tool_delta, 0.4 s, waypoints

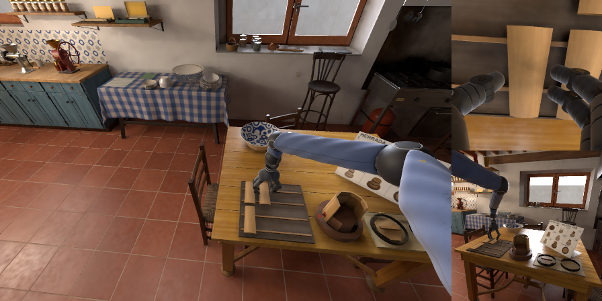R 224 881 646, -1 100 0, -100 -1 9, 58, tips 0 -41 176, 15 40 178, -15 40 178. Base. Camera 1737, 0 66 75, 100 0 0

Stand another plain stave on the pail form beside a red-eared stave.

R500499522500500499501t500500500i500500500m500500500 B500500500
